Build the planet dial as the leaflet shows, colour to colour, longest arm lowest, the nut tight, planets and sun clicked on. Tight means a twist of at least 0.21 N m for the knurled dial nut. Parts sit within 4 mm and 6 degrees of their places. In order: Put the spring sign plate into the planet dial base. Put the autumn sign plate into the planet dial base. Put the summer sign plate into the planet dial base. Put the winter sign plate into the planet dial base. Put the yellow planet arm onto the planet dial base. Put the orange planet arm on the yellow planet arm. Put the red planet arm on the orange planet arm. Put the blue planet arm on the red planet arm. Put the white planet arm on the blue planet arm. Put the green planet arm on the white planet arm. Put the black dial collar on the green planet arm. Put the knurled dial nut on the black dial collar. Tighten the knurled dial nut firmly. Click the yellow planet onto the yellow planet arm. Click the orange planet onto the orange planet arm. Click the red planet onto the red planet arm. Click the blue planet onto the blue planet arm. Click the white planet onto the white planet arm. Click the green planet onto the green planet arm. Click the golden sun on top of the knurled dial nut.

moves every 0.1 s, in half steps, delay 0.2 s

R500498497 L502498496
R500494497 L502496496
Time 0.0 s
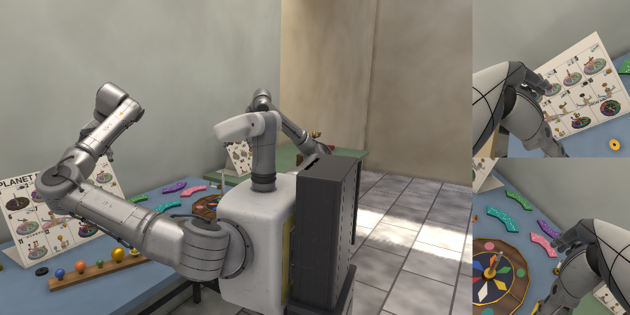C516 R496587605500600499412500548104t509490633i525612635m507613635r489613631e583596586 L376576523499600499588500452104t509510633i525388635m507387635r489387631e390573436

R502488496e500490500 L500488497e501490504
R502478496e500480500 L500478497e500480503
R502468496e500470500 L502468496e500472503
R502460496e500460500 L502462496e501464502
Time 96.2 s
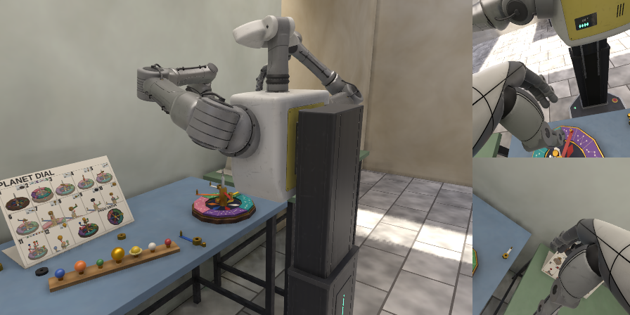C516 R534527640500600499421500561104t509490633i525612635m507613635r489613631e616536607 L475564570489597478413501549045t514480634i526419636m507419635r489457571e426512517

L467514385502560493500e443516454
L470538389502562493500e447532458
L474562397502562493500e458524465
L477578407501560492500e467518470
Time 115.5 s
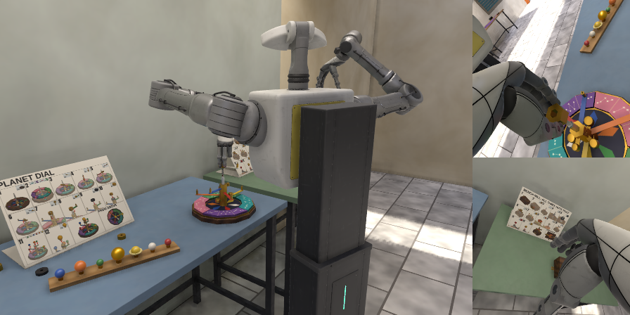C516 R605527651500600500446500584104t509490633i525612635m507613635r489613631e672537593 L481602590500600498499502600023t515469634i527429636m507431635r489453560e429527556

L497500497t501484495
Lt501484496
Lt501484496
Lt501484496
Lt501484495
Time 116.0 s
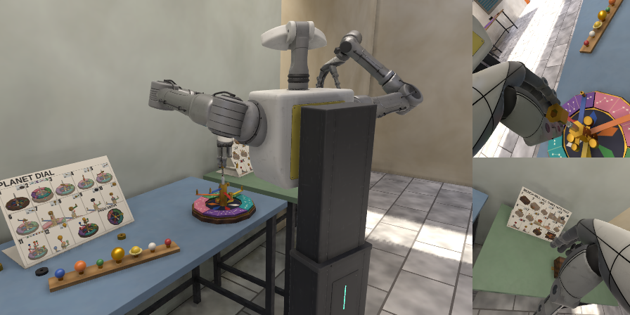C516 R605527651500600500446500584104t509490633i525612635m507613635r489613631e672537593 L480603590500600498499502600023t515469634i527429636m507431635r489453560e428527556

L502498499498496494500t501484495
L502500499494494489500t501484495
L500506500t501484495
L500514497t501484496
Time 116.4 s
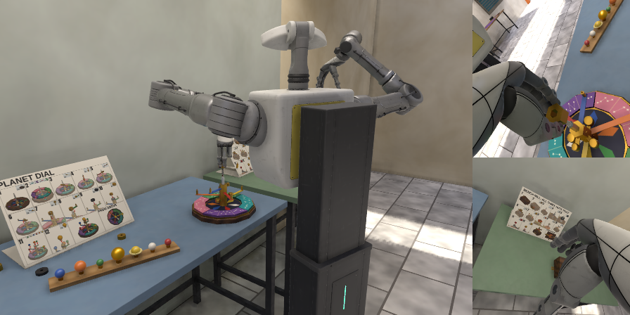C516 R605527651499600500446500584104t509490633i525612635m507613635r489613631e672537593 L481603590503600497497503600023t515469634i527429636m507431635r489453560e428528556

L500520497t501484496
L500522497t501484496
L500526497t501484495
L499530496502500499500t501484495i497512496
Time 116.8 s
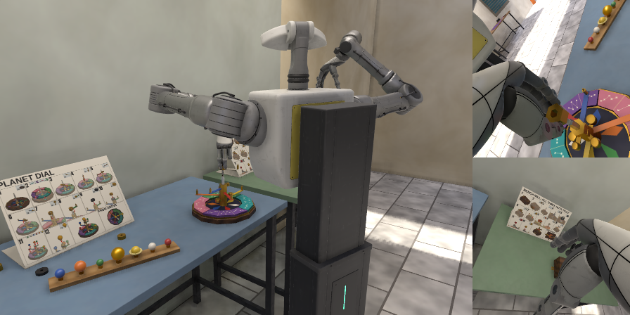C516 R605527651500600500446500584104t509490633i525612635m507613635r489613631e672537593 L481607590505600495497505600023t515469634i527429636m507431635r489453560e428532556

L498528494t501484495
L499526496t501484495
L499532496t501483495e506516508
L500538497t501483495i498511497
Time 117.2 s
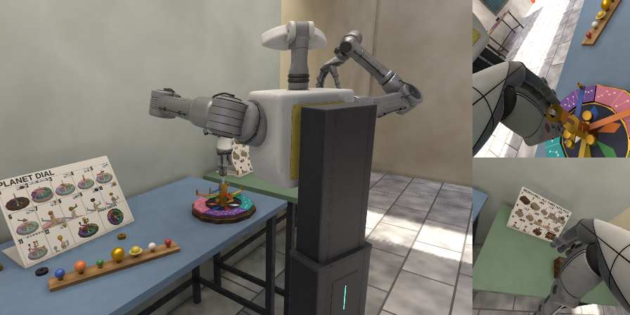C516 R605527651500600500446500584104t509490633i525612635m507613635r489613631e672537593 L481613590505600496497504600023t515469634i526430636m507431635r489453560e428536557

L502532499t501484495
L500522497t501484496i498512497
L500514497t501484496
L500508497t501484496
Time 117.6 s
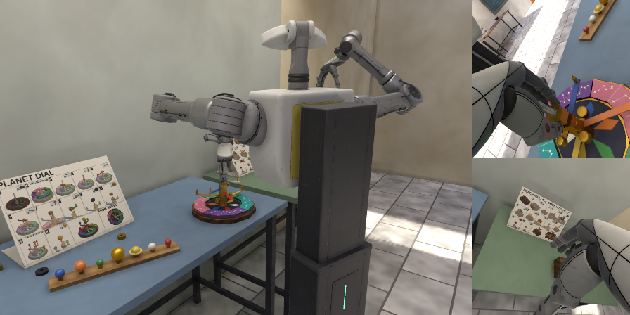C516 R605527651500600500446500584104t509490633i525612635m507613635r489613631e672537593 L481621590505600496497505600022t515469634i526429636m507431635r489453560e429540557

Lt501484495
Lt500484495
Lt500484495
Lt500484495
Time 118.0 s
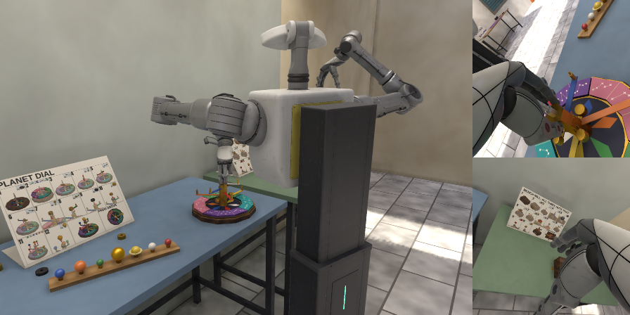C516 R605527651500600500446500584104t509490633i525612635m507613635r489613631e672537593 L481622590505600496497504600022t515469634i526429636m507431635r489453560e429541557

Lt500488497i499509498m500503499
Lt500496499i500503499m500501499
Lt500501500i500499500m500499500
hold
Lt500501500i499499500m500499500
Lt500501500m500499500
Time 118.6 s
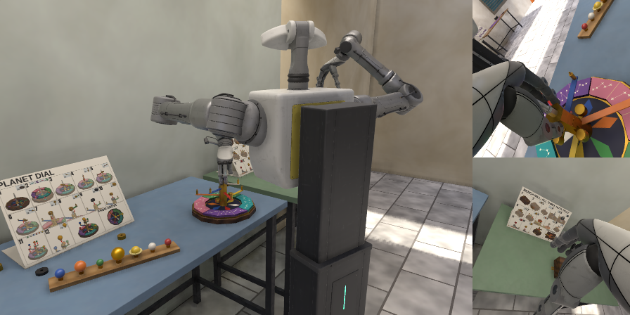C516 R605527651500600500446500584104t509490633i525612635m507613635r489613631e672537593 L481622590505600496497504600026t515471634i526427636m507430635r489453560e429541557

Lt500503500i500497500m500497500
Lt499506500i500493500m500493500r500501503
Lt499507500i500494499m500492500r500501506
Lt499504500
Lr500501506
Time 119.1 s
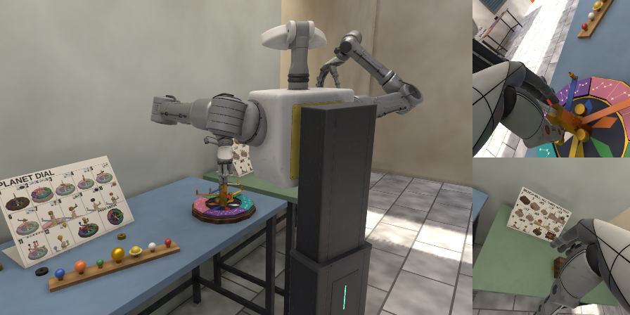C516 R605527651500600500446500584104t509490633i525612635m507613635r489613631e672537593 L481622590505600496497504600039t514477634i526421636m507422635r489454565e429541557

Lr500502505
L497492497500498500500t500501500m500499500r500502504
L486458493500488500500t500502500i500498500m500498500
Re500496500 L467426486500476500500r500500501e464452470
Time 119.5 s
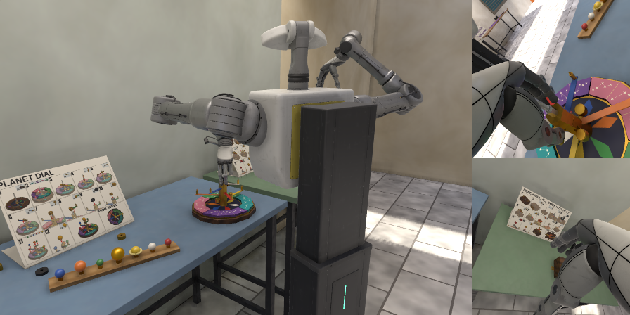C516 R605527651500600500446500584104t509490633i525612635m507613635r489613631e672537593 L481621590505600496496504600041t514477634i526420635m507421635r489456570e429541557

L433434467501462502500i500499500e435448437
L402462448501450502500t500501500e416470411
L390496433498442501500e409488388
L391518429497438500500e420498385
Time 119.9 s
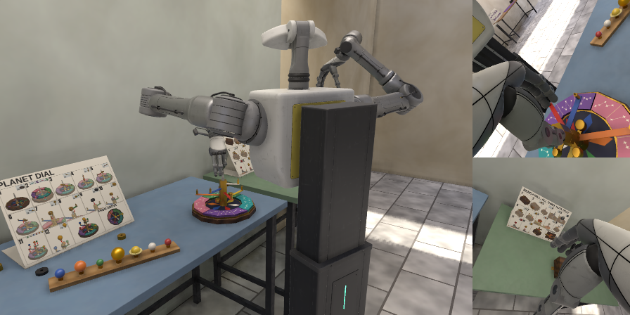C516 R605527651499600499446500584104t509490633i525612635m507613635r489613631e672537593 L469609584505600498470503595044t514479634i526419635m507419635r489456571e415531544

L401532428497440500500e431508383
L408538431500444500500e444508386
L418542436500452503500
L430540447498460501500
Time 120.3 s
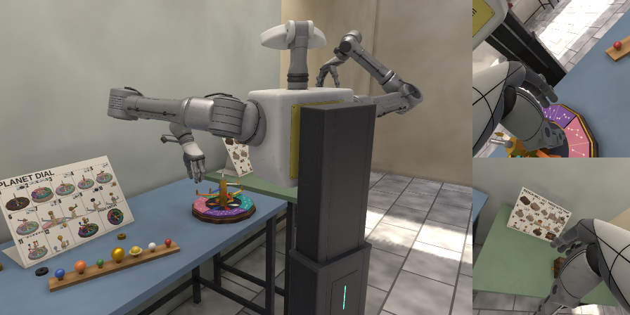C516 R605527651499600499446500584104t509490633i525612635m507613635r489613631e672537593 L445617568505600500429503570045t514479634i526419635m507419635r489456571e400532518

L448536460500472500500
L467532476500484500500
L484518487
hold
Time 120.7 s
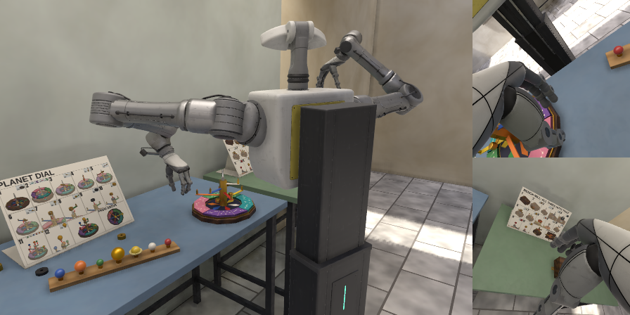C516 R605527651500600500446500584104t509490633i525612635m507613635r489613631e672537593 L435624561505600500417504556045t514479634i526419635m507419635r489456571e395535504

L500500497501500502500
hold
hold
hold
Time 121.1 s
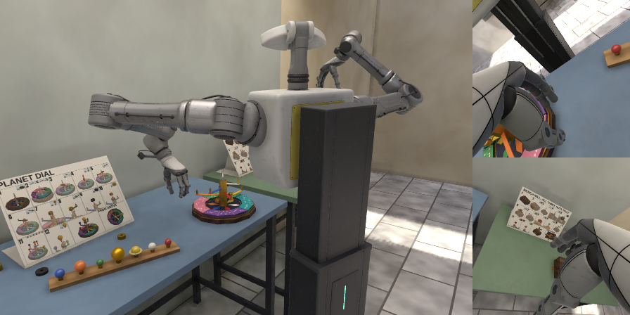C516 R605527651500600500446500584104t509490633i525612635m507613635r489613631e672537593 L435625561504600501417503556045t514479634i526419635m507419635r489456571e395535504

B500506500
B500516499
B500528499
B499538499
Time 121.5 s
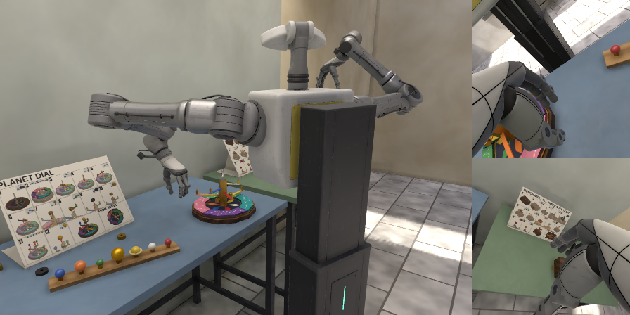C516 R604528651499600499446500584104t509490633i525612635m507613635r489613631e669537591 L433624560504600501417503556045t514479634i526419635m507419635r489456571e392535502

B499547499
B499555499
B499561499
B499565499
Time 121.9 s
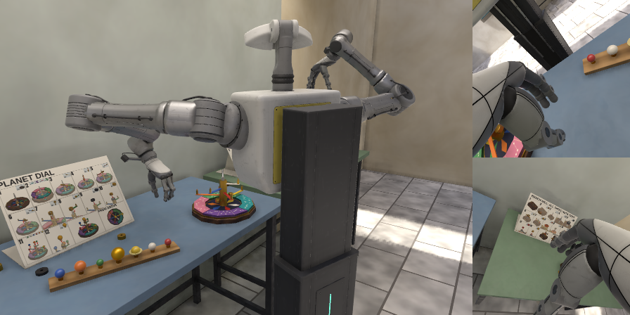C516 R587527639500600500446500584104t509490633i525612635m507613635r489613631e653536580 L416625549504600501417503556045t514479634i526419635m507419635r489456571e376535492

B499567499
B499566498
B499563498
B499558499
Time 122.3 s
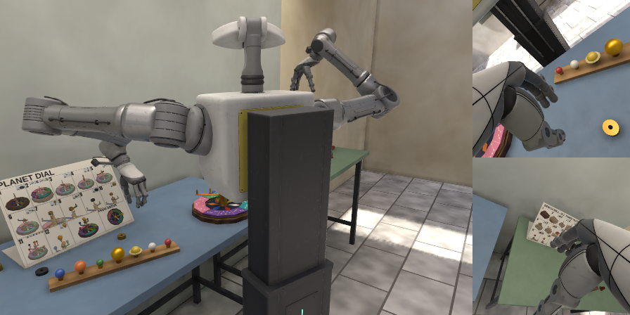C516 R561527621500600500447500585104t509490633i525612635m507613635r489613631e630537564 L390625532504600501417503556045t514479634i526419635m507419635r489456571e353535477

B499552499
B499543499
B499533500
B500522500
